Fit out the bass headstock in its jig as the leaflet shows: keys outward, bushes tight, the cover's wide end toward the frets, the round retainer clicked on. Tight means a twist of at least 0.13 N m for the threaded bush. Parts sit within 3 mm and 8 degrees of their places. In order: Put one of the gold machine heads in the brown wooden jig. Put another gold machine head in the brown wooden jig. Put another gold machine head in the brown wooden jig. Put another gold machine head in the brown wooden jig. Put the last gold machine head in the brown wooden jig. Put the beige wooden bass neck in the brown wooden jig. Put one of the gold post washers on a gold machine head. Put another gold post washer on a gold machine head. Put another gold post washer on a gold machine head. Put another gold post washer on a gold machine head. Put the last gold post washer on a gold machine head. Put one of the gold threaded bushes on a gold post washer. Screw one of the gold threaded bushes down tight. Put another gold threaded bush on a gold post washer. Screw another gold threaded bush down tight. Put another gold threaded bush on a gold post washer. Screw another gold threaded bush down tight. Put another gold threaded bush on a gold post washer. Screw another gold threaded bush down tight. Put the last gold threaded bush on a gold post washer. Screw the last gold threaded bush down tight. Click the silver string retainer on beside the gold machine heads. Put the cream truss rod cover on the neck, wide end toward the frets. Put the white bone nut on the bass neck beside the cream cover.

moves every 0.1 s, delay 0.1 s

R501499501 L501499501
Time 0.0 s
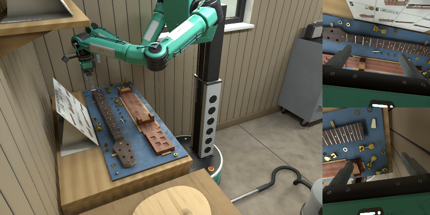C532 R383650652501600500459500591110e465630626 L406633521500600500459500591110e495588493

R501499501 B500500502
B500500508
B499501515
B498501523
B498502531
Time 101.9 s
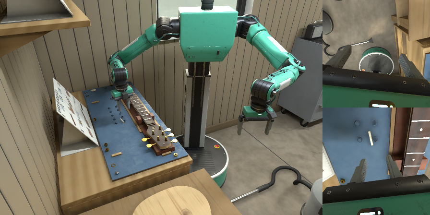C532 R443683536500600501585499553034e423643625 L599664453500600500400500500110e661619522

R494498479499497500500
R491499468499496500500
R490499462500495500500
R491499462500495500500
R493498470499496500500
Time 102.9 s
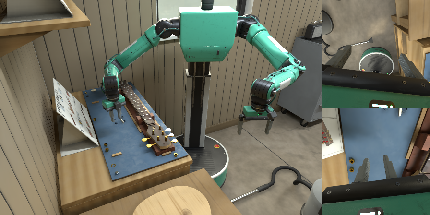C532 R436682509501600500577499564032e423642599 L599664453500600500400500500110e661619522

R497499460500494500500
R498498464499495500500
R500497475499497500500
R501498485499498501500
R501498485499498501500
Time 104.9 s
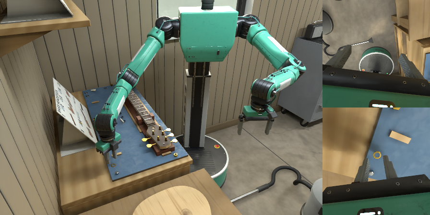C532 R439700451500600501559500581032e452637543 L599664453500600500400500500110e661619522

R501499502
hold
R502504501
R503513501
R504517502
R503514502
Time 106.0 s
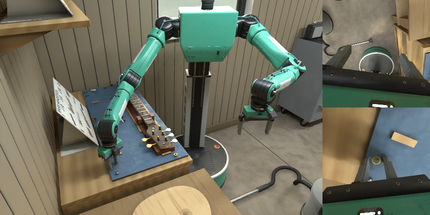C532 R440708451500600500559500581032e455639542 L599664453500600500400500500110e661619522

hold
R501500502500500500468
hold
hold
hold
hold
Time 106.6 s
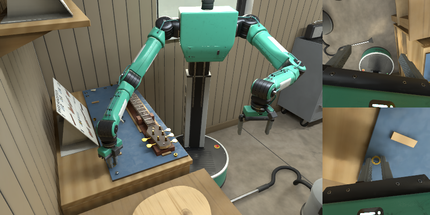C532 R440708451500600501559499581020e456639542 L599664453500600500400500500110e661619522

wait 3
R501487502
R501472502
R500458501
R503452503e488488501
R514453509
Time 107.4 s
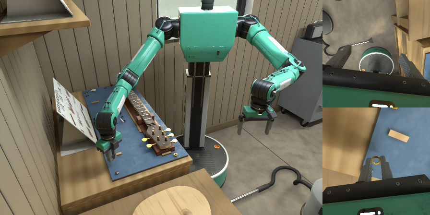C532 R439698451500600500559500581020e452638544 L599664453500600500400500500110e661619522

R526462515
R541477522
R552491528
R558499531
R559500532e507521514
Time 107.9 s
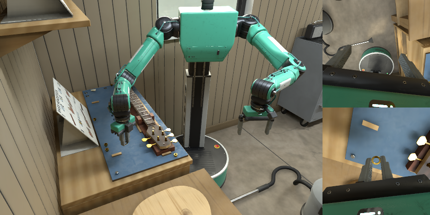C532 R458682462499600500559501581020e447642552 L599664453500600500400500500110e661619522

R559500532e509519512
R557500531e513519509
R553501528e516518506
R547503525e516516505
R530509516
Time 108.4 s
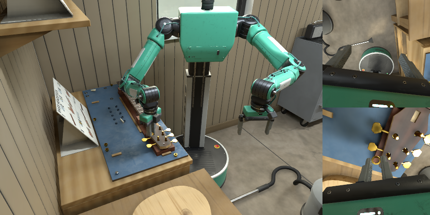C532 R485682477500600500559500581020e452653560 L599664453500600500400500500110e661619522

R515515508
R505511503
hold
hold
hold
hold
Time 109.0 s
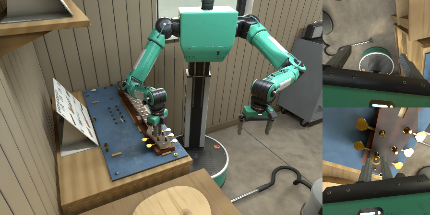C532 R493687481500600501559500581020e455657562 L599664453500600500400500500110e661619522

hold
hold
hold
R500498501
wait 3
R500506501
R501512501
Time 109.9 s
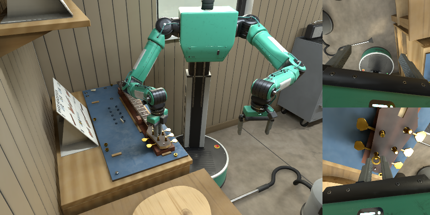C532 R493687481500600501559500581020e455657562 L599664453500600500400500500110e661619522

R501515501
R501514501
R501511501
R500507501
R500503501
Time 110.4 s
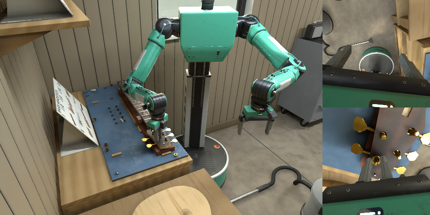C532 R493694481500600501559500581020e456659564 L599664453500600500400500500110e661619522

hold
hold
R501498501499500500514
R501498501499500500508
R500499501
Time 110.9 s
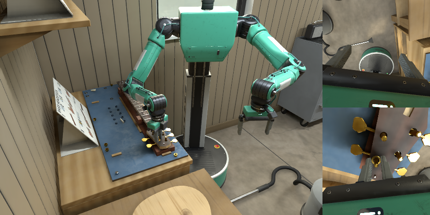C532 R493695481500600500559500581030e456659564 L599664453500600500400500500110e661619522

hold
R500492501
R501478501
R492470506500501500500
R477470514500505500500e482490506
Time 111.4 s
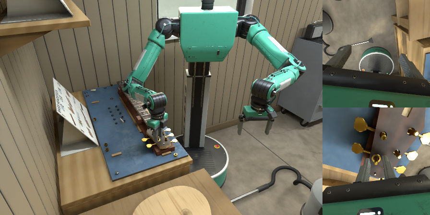C532 R493691481500600500559500581028e455658563 L599664453500600500400500500110e661619522

R461479524501509500500e473491519
R449490531501511500500
R445498534500512500500
R445500535500513500500
R450499535500512500504
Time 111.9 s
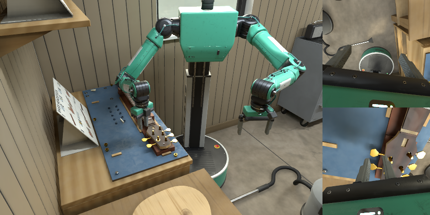C532 R471682493500600500571500570028e441655577 L599664453500600500400500500110e661619522

R457499533500511500500
R468499527500509500500e483490529
R478499519501506501500
R486499513501504501500
R490499511500504500500
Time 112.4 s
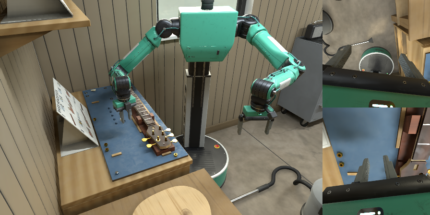C532 R451682507500600500582500557032e429650596 L599664453500600500400500500110e661619522

R486499516500505500500
R478499525500507500500
R472499534500509500500
R468500541500511500500
R471499540501510500500
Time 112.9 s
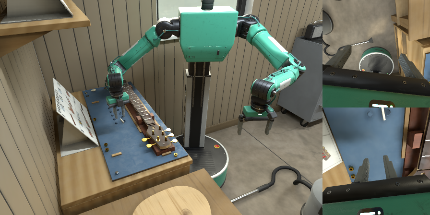C532 R439682519500600500589500546032e426647609 L599664453500600500400500500110e661619522

R479499532501508500500
R486499523500506501500
R492499514500504501500
R493499514501504500500
R490500521501505500500
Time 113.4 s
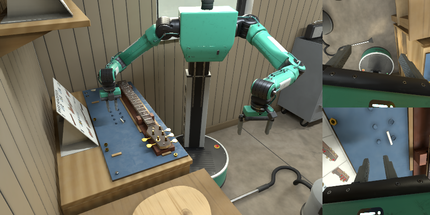C532 R427682534500600499595500533032e426646625 L599664453500600500400500500110e661619522

R485500534500507500500e507499529
R481499546500510500500
R481498548500511501500
R485499543500510501500
R489500534501508500500
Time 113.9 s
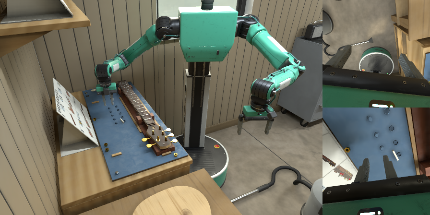C532 R418682553500600499598500518032e432647643 L599663453500600500400500500110e661619522

R494500522501505500500
R496499516500504500500e505498511
R497499518500504500500
R495499527500506501500
R493499540500508501500
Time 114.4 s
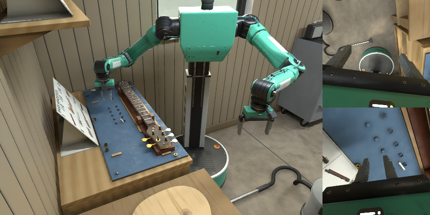C532 R413682564501600500600499508032e438647653 L599664453500600500400500500110e661619522

R493499552500510500500e527499534
R494500561501512500500e533496539
R496500565501513500500e537495539
R498499564500512500500e540494536
R499504558500511500500e538495530
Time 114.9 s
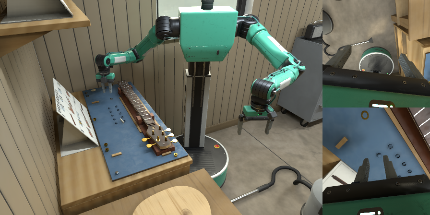C532 R409682594500600500599500487032e454647673 L599664453500600500400500500110e661619522

R500511546501509500500
R500521530501506500500
R499529515
R500531505
R501527501
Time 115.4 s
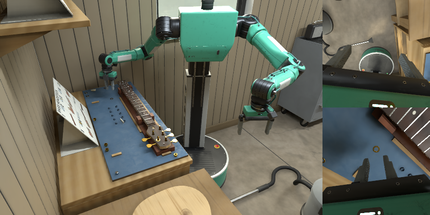C532 R408691615500600500596500473032e470646683 L599664453500600500400500500110e661619522

R501518501e508512493
R501507501
hold
hold
hold
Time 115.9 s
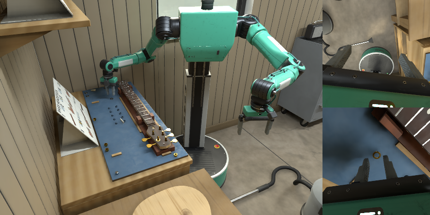C532 R408699615500600500596500473032e473651681 L599664453500600500400500500110e661619522

R501509500
R501518500
R501517500
R501512500
R501508500
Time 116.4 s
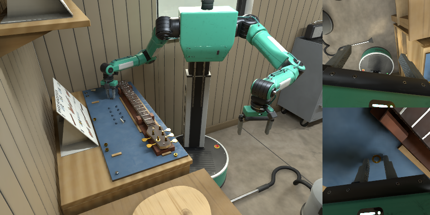C532 R408706615500600500596500473032e474652680 L599664453500600500400500500110e661619522

R501504501
R501502501
hold
hold
R501501501500500500468
R500500501
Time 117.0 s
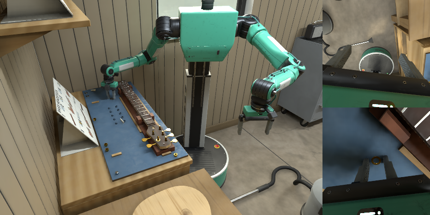C532 R408708615500600500596500473032e475653679 L599664453500600500400500500110e661619522

hold
hold
hold
R501487501
R501475501e495493505
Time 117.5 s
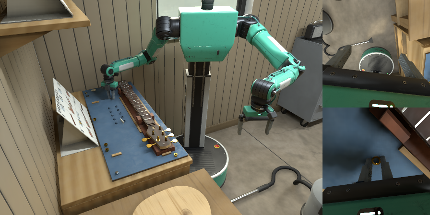C532 R408707615500600501596500473020e474653679 L599664453500600500400500500110e661619522

R501472501e493491505
R501476501e494494503
R501486501e496497501
Re498499500
hold
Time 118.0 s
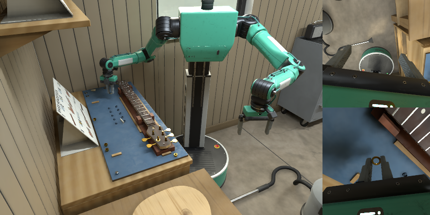C532 R408696615500600500596500473020e472650681 L599664453500600500400500500110e661619522

hold
R501485500
R501472498
R502468490500498500500
R502470481500496500500e478495494
R502480479500496500500e479497492
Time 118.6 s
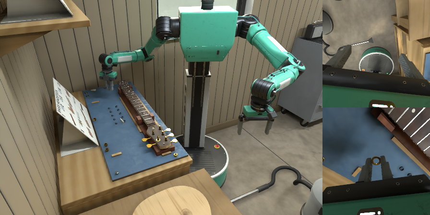C532 R408689614500600500596500473020e469649681 L599664453500600500400500500110e661619522

R502492483500496500500e485500492
R503498485499497500500e489502492
R503498484499497500500
R504498474500494500500
R505499462500492500500
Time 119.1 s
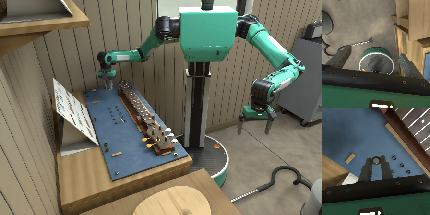C532 R409682603500600500598500480020e461648677 L599664453500600500400500500110e661619522

R508499451500490500500
R510499445499489500500e467503466
R510498451499489500500
R510498461499491500500
R509498474499494500500
